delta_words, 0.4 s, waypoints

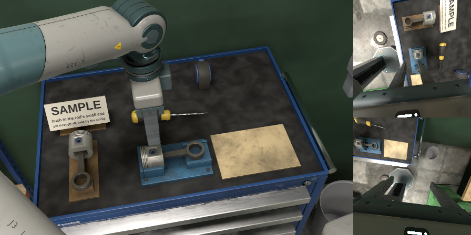R 328 478 461, 0 100 0, 99 0 16, 128. L -76 629 493, 0 100 0, -17 0 99, 40. Camera 817, -3 77 64, 100 4 0

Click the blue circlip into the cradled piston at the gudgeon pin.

done
